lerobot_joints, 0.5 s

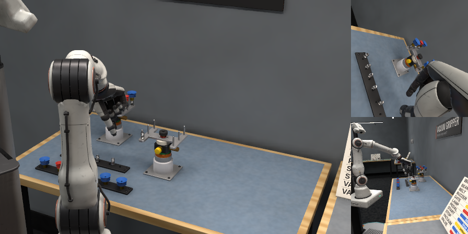R joints -53 -4 115 -35 39 1, 428 404 159, 23 -19 -96, 60 80 -1, 13, tips 21 42 177, 21 90 178, 9 62 106, -14 57 93, -30 55 85. Torso joints 405. Camera -455 -955 917, 60 69 -41, 76 -65 1
{"j1.pos": -53.4, "j2.pos": -3.7, "j3.pos": 115.2, "j4.pos": -35.4, "j5.pos": 39.1, "j6.pos": 1.3, "grip.pos": 9, "thumb_x.pos": 21.3, "thumb_y.pos": 42.3, "thumb_z.pos": 176.9, "index_x.pos": 21.4, "index_y.pos": 90.1, "index_z.pos": 178.4, "middle_x.pos": 9.0, "middle_y.pos": 62.2, "middle_z.pos": 105.7, "ring_x.pos": -13.9, "ring_y.pos": 57.3, "ring_z.pos": 93.4, "little_x.pos": -29.9, "little_y.pos": 55.3, "little_z.pos": 84.7, "t1.pos": 405.0}

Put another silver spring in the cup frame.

{"j1.pos": -53.5, "j2.pos": 1.2, "j3.pos": 122.5, "j4.pos": -42.2, "j5.pos": 26.1, "j6.pos": 18.9, "grip.pos": 9, "thumb_x.pos": 21.2, "thumb_y.pos": 42.1, "thumb_z.pos": 177.1, "index_x.pos": 21.0, "index_y.pos": 90.9, "index_z.pos": 178.4, "middle_x.pos": 8.8, "middle_y.pos": 61.6, "middle_z.pos": 104.8, "ring_x.pos": -14.0, "ring_y.pos": 57.4, "ring_z.pos": 93.3, "little_x.pos": -29.7, "little_y.pos": 55.3, "little_z.pos": 84.1, "t1.pos": 405.0}
